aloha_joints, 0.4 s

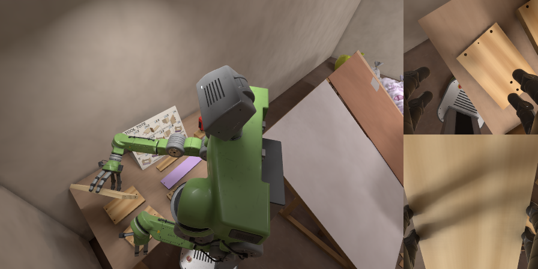R joints -5 9 65 17 99 -107 134, 570 74 267, -5 90 -43, -13 -43 -89, 126, tips 18 -77 144, 18 74 145, -18 74 145, -18 -77 145. L joints 2 -68 73 98 35 -108 147, 347 208 153, 25 1 -97, 41 -91 10, 106, tips 18 61 146, 18 -60 147, -18 -61 147, -18 61 147. Torso joints 802. Base. Camera 42 391 1158, 13 -66 -74, -97 -23 3
[0.042, -1.183, 1.280, 1.709, 0.606, -1.882, 2.563, 0.84, 0.018, 0.061, 0.146, 0.018, -0.060, 0.147, -0.018, -0.061, 0.147, -0.018, 0.061, 0.147, -0.090, 0.159, 1.131, 0.290, 1.724, -1.876, 2.347, 1.00, 0.018, -0.077, 0.144, 0.018, 0.074, 0.145, -0.018, 0.074, 0.145, -0.018, -0.077, 0.145, 0.802, 0.000, 0.000, 0.000]

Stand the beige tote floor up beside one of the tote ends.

[0.042, -1.183, 1.277, 1.709, 0.605, -1.879, 2.562, 0.85, 0.018, 0.061, 0.146, 0.018, -0.061, 0.147, -0.018, -0.061, 0.147, -0.018, 0.061, 0.146, -0.095, 0.120, 1.060, 0.294, 1.800, -1.664, 2.529, 0.95, 0.018, -0.056, 0.150, 0.018, 0.039, 0.152, -0.018, 0.036, 0.152, -0.018, -0.036, 0.152, 0.803, 0.000, 0.000, 0.000]
